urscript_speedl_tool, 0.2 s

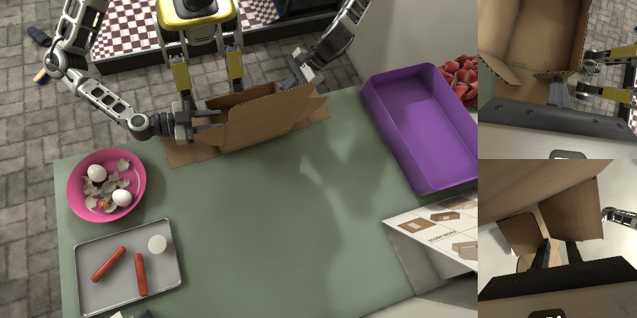R -32 624 352, 98 7 17, -16 -13 98, 29. L 166 654 476, -52 83 -21, -37 0 93, 0. Base. Camera 1498, 4 94 35, 100 -4 0

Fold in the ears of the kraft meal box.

speedl(in_tool([0.000, 0.000, 0.000, 0.00, 0.00, 0.00]), a=5) # right
rq_move(184) # right
speedl(in_tool([0.072, -0.029, 0.045, 0.00, 0.00, 0.00]), a=5) # left
rq_move(255) # left
set_base([0.000, 0.000, 0.00])
